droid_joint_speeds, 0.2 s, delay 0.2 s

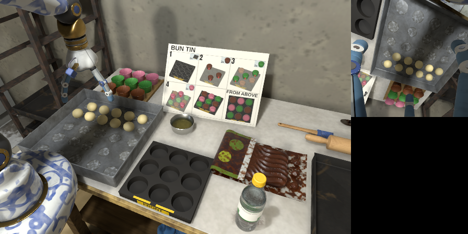R joints -10 0 -7 119 0 61 -87, 395 18 275, 0 0 -100, 0 100 0, 142, tips 0 -82 147, 71 41 147, -71 41 147. Torso joints 556. Base. Camera -35 -550 706, 66 39 -64, 49 -87 -3

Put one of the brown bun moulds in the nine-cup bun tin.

[0.00, 0.00, 0.00, 0.00, 0.00, 0.00, 0.00, 0.00, 0.000, 0.000, 0.000, 0.000, 0.000, 0.000, 0.000, 0.000, 0.000, 0.000, 0.000, 0.029, 0.02]
